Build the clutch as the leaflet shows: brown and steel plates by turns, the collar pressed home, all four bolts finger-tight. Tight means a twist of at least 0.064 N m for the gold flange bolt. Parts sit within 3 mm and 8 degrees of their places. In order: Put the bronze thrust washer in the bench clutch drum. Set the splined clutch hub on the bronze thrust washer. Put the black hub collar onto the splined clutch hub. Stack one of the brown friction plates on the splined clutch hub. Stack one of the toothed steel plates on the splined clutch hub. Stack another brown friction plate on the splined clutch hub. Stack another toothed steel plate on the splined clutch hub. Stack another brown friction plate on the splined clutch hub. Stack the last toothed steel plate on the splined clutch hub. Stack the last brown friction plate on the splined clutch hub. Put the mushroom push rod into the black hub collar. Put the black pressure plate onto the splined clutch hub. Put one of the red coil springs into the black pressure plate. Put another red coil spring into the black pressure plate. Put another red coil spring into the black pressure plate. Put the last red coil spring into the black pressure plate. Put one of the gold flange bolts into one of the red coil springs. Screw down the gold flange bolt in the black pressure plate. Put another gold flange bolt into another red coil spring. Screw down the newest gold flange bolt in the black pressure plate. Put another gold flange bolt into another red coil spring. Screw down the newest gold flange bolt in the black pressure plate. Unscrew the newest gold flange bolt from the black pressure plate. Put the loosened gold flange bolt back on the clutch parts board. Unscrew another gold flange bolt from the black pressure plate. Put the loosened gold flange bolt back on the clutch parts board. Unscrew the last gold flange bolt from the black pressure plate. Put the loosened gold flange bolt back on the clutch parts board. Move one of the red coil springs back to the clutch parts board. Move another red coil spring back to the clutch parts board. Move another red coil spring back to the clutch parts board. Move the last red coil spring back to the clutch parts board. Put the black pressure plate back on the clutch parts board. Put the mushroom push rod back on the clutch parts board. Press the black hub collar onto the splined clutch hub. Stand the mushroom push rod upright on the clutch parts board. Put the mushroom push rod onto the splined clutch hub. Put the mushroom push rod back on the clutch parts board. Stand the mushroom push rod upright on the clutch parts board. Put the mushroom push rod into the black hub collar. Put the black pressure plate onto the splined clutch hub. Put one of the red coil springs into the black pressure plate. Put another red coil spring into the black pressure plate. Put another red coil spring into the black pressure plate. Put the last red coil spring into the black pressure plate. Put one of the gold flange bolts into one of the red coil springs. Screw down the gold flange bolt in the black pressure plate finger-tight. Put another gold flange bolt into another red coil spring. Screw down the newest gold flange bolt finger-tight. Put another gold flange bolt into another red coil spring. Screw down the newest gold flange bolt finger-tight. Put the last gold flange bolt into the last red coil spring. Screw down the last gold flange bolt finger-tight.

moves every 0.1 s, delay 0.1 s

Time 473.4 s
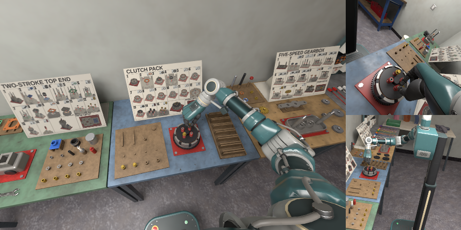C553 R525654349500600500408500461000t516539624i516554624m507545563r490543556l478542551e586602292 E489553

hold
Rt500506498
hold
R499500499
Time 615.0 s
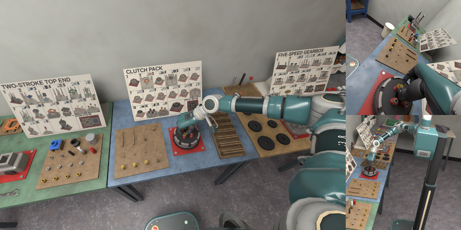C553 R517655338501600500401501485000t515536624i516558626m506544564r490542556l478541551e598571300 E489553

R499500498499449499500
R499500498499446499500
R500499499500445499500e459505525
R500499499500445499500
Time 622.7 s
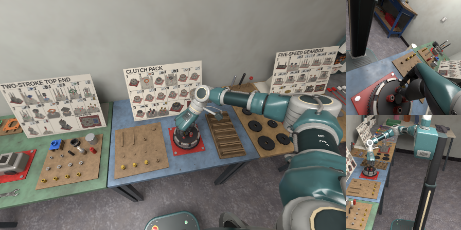C553 R517655337500600499417499444000t515536625i517553625m507544566r490542558l478541553e590576305 E489553

hold
Rt499509497i500497499
hold
Rt499507498i500498500
R497499501502501499500t499502500i500499500
R497499503t500499501i500500499
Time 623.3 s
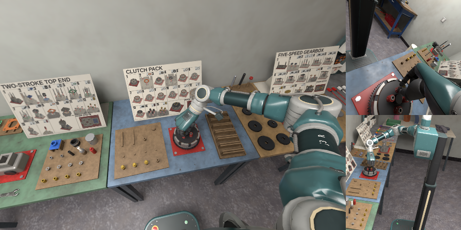C553 R517655337499600498417498444000t515538624i517552625m507544566r490542558l478541553e590576304 E489553

R497499503t499498500i500501499
Rt499498500i500502500
Rt499497499i500503500
Rt499496499i499506500
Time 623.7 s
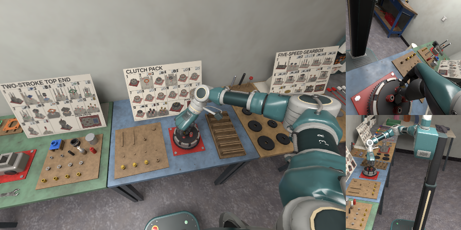C553 R517655338500600499417499444000t516534625i517553624m507544566r490542558l478541553e590576305 E489553

Rt499493499i498511501m500499503r500499504l500499503
Ri498512501m500498504l500499504
Rt500497500i499507501m500498504r500500504l500499503
Rt501500500i500502500m500499503r500501503l501500502
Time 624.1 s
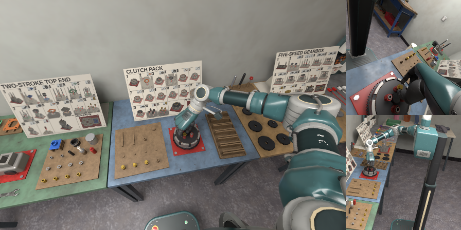C553 R517655338500600499417500444010t515528624i515564625m507543568r490541561l478540555e590576305 E489553

Rt500501500i500499500r500500502l501500502
Rm500500502r500500502
Rl500500502
Rm499501502r500500502
Rr500499501
hold
Rm500501501
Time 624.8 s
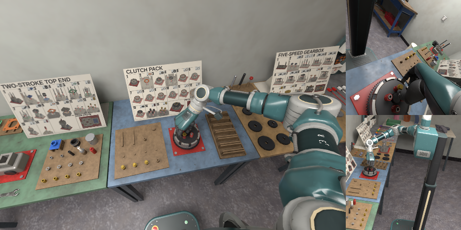C553 R517655338500600500417500444011t515528624i515566625m506542573r490540566l478539559e590576305 E489553

R499500499501504500500m500501501
R500501499501508500500m500501501
R500500498501507500500
hold
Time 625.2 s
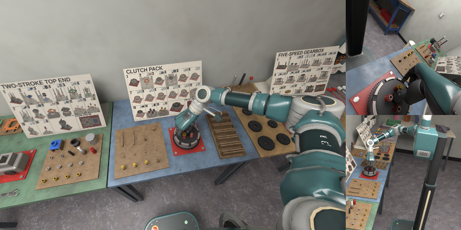C553 R517655338500600501413500451011t515528624i515566625m506543574r490540566l478539559e592576303 E489553

R499500499
Rr500500501
hold
hold
Rt500504500i500496500
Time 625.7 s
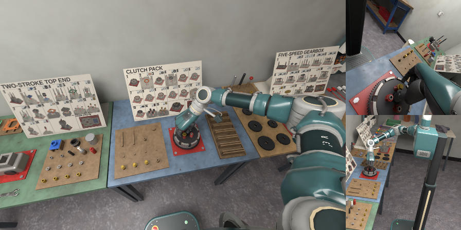C553 R517655338500600501413500452011t515528624i515566625m506543574r490540566l478539559e592576303 E489553

hold
Rt500504500i500495500
Rt500504500i501495500
Rt500504500i501495500
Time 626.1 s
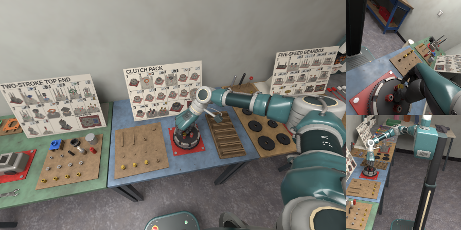C553 R517655338500600501413500452005t515532624i515561625m506543574r490540566l478539559e592576303 E489553

Rt500504500i501495500
Rt500501500i500499500
Rt500505498i500495498m500500499r500500498l501500499
Rt501506498i501494498m500500497r500500497l501500497
Rt501508498i501493498
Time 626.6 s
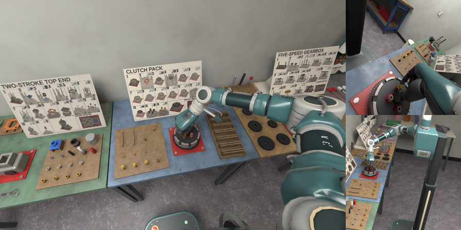C553 R517655338500600501413500452001t515534624i516558625m506544573r490540565l479539558e592576303 E489553

R499499499499499500500i501493498m500500497r500500497l500500498
R499499499499498500500m500500497r500500497l500500498
R499500499500498500500m500500497l500501498
R500499499t500507498m500500497r500500497l501501498
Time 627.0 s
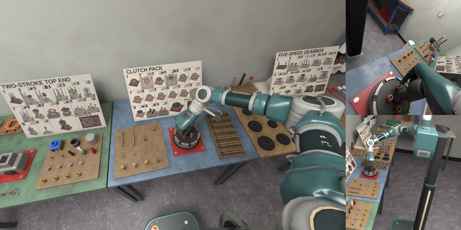C553 R517655338500600500414500450001t515535624i516557626m506544569r490540561l478540555e592576304 E489553

R500499499500498500500
Rm500500497r500501498l500501498
R499500499500498500500
hold
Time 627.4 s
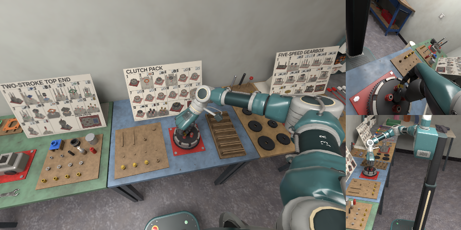C553 R517655338500600500415500448001t515535624i516558626m506544566r490541559l478541553e591576304 E489553

hold
R499499499
R499498499
R499497499
R499496499
R499500499
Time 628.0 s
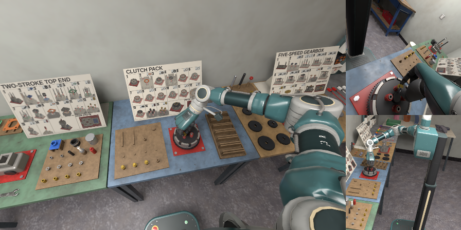C553 R517655338500600500415500447001t515535624i516558626m506544565r490541559l478541553e591576304 E489553

hold
hold
hold
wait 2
R499499499500492499500t500508497i502491497r500501499
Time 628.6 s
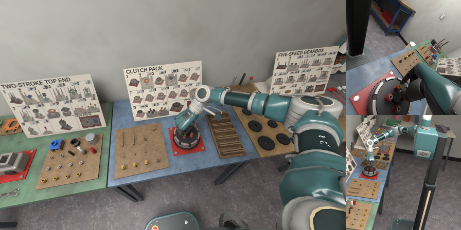C553 R517655338500600500415500447001t515535624i516558626m506544565r490541559l478541553e591576304 E489553

R499498499500485499500t500509497i502490497m500501499l500500499
R499498499501483499500t500510497m500501498r500501498
R500498498501484499500r500501498
R500497498500490499500t498510497
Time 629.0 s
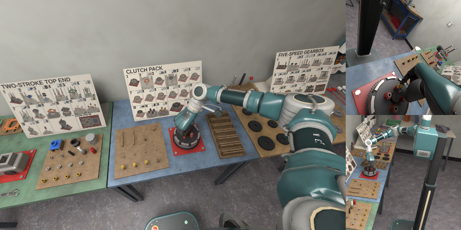C553 R517655338500600501427501431002t517535624i516558626m506545564r490542557l478541552e587577307 E489553

R499497499
hold
hold
R499498499500493500500t500514495i502485494
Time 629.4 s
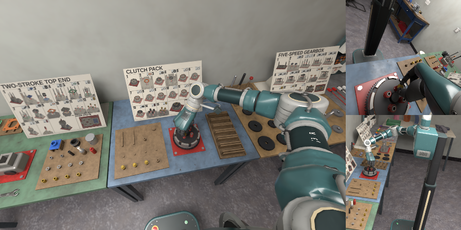C553 R517655338501600500431501427001t514535624i517557626m506545564r490543556l478541552e586577308 E489553

R500500499500487500500m500500499
R499501499500491500500t503515495i502485494l500501499
R499500499500497500500t504516495
Ri503485494
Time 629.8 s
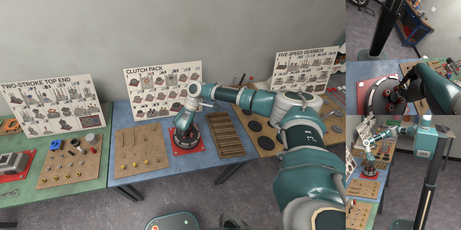C553 R517655338500600500441500419001t513535624i516556625m506545563r490543556l478542551e583577309 E489553

hold
hold
R499498499t503515496i501486495
R499497499t504514496i501487495
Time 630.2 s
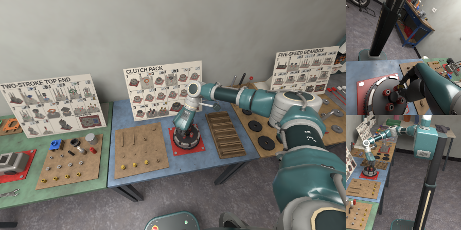C553 R517655338500600500441500419000t514535624i517556625m506545563r490543556l478542551e583577309 E489553

R500496499t504513496i501488496
R500495498t504512496
R499494498i501488496
R499494499
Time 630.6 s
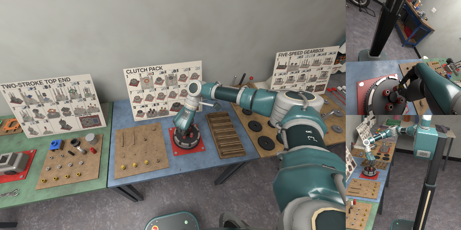C553 R517653338500600500441500419001t515535624i516557626m506545563r490543556l478542551e584577309 E489553

R499494499t502511497i502488496
R499493499e501494501
R499495498i502489496
hold
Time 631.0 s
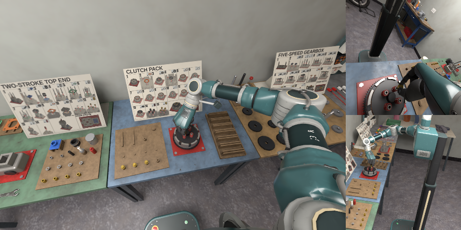C553 R517651338500600500441500419001t515535625i516557626m506545563r490543556l478542551e584575309 E489553

hold
hold
R493496494501510500500
R486494488501521501500
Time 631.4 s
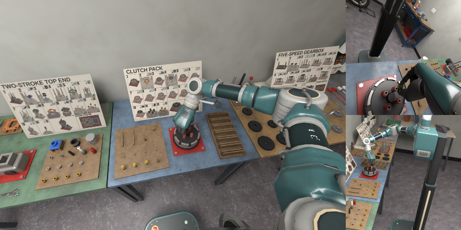C553 R517650338500600500439500420001t515535625i516557626m506545563r490543556l478542551e586575308 E489553

R483496485501526501500
R482501485501527501500
R482505485501527501500e514499490
R482507484501528501500e512499491
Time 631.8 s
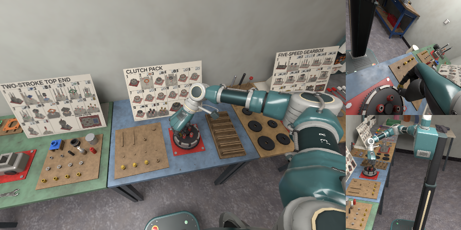C553 R511649333500600501417501445001t515535625i516557626m506545563r490543556l478542551e591575305 E489553

R482506485502528501500e511498492
R482506484501528501500e508499494
R482506484501528502500e504500496
R481507483501527502500e503509494
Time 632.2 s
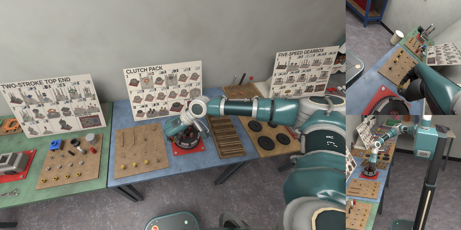C553 R502653327501600503401501488001t515535625i516557626m506545563r490543556l478542551e595574302 E489553

R481507483501527501500e501523490
R480507484501528501500
R481506485502529501500
R481507486502529501500
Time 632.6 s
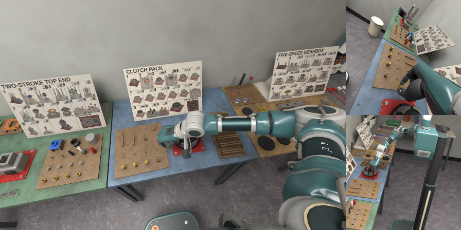C553 R494656320500600503404499528001t515535625i516557626m506545563r490543556l478542551e594586297 E489553

R481510487502529501500
R482514487501528501500
R484519488501525501500
R487521489502520500500
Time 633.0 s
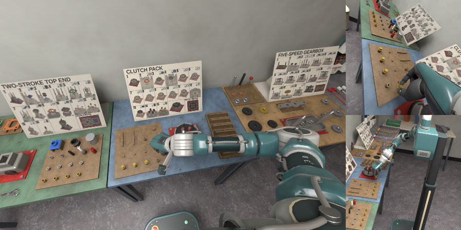C553 R487661315500600504423497564001t515535625i516557626m506545563r490543556l478542551e586604291 E489553

R493515493501512500500
hold
hold
hold
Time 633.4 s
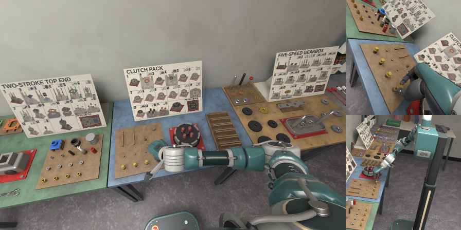C553 R484666313501600505434497575001t515535625i516557626m506545563r490543556l478542551e583609288 E489553

hold
R499502498
R498504498
R499504498
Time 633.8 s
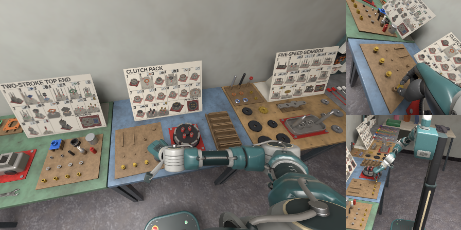C553 R484666313501600505434497575001t515535625i516557626m506545563r490543556l478542551e583609288 E489553

R499504499
R500505499
R499505499
R499504499
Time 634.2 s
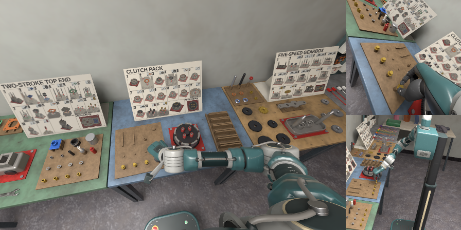C553 R484669313501600505434497575001t515535625i516557626m506545563r490543556l478542551e583610287 E489553

R499504499
R500504499
R500504499
R499505499
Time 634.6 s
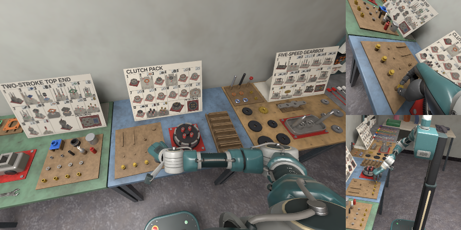C553 R484671313501600505434497575001t515535625i516557626m506545563r490543556l478542551e582611286 E489553

R499505499e500499502
hold
R500499499e501501498
hold
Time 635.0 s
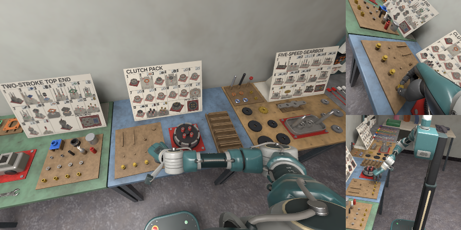C553 R484672313501600505434497575001t515535625i516557626m506545563r490543556l478542551e582611287 E489553

hold
R499500499
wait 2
Rt502506498i501494498
Rt500501500i500499500
R499499499t500499500i500501500
Rt500498500i500501500
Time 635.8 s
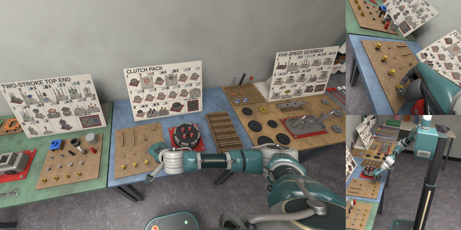C553 R484671313501600505434497575002t515534625i516558626m506545563r490543556l478542551e582611286 E489553

Rt500498500i500502500
Rt500498500i499503500
Rt500493500i499508500m500500502r500498502l500499501
Rt500494500m500499507r500498506l501498505
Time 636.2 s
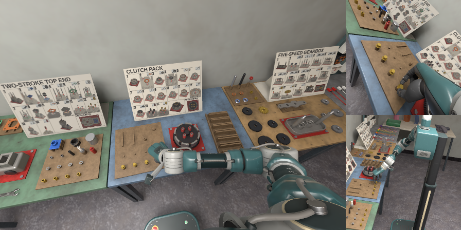C553 R484671313501600505434497575007t515531625i516561626m506545563r490542556l478542551e582611286 E489553

Rt500496500m500499505r500500505l501497505
R500500499m500498505r500500503l501499505
Rm500498504r500500502l500500503
Rr500500502l500500503
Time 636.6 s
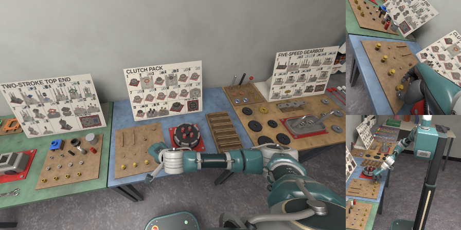C553 R484671313501600505434497575014t515526625i515567626m506543569r490541562l479540557e582611286 E489553

Rm500500502r500500502
R499499499m500501502r500500502
R499496499r500500502l501500501
R499490499
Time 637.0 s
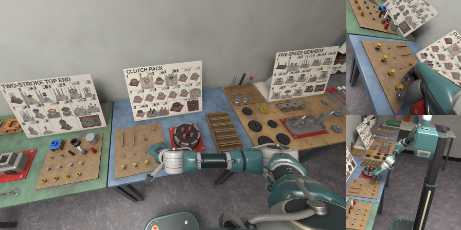C553 R484671313501600505434497575014t515526625i515567626m507542573r490541565l478539559e582611286 E489553

R500483499m500501501r500499501
R499475498r500499501
R504471502500499500500
R514471511499497500500
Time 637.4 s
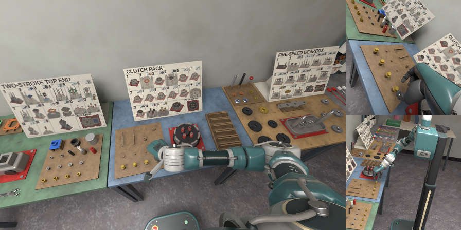C553 R485661313501600505433497574014t515526625i515567626m507543574r490540566l479539560e584608288 E489553

R524475519499495500500
R530483524499494500500e530464505
R533490527498493500500
R535493528498493500500
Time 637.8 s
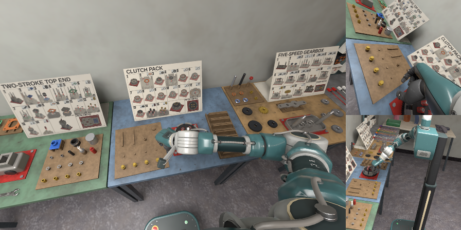C553 R497653323500600503427498568014t515526625i515567626m507543574r490540566l479539560e596594290 E489553

R535492528499494500500
R534492528499494500500
R532497526498494500500
R527504521498494500500
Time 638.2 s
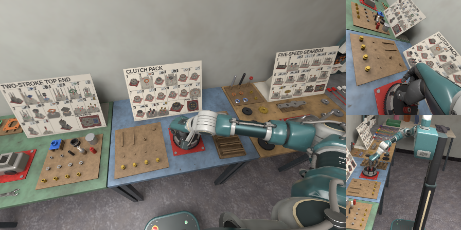C553 R512651335500600501421499561014t515526625i515567626m507543574r490540566l479539560e605581288 E489553

R518507514499496500500
R507504506
hold
R499500498
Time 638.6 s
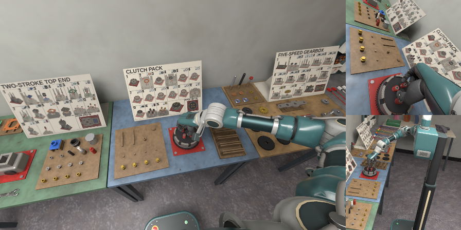C553 R517653339499600500419499558014t515526625i515567626m507543574r490540566l479539560e606579287 E489553

hold
hold
R499507499
R499513498500499499500
R498515498
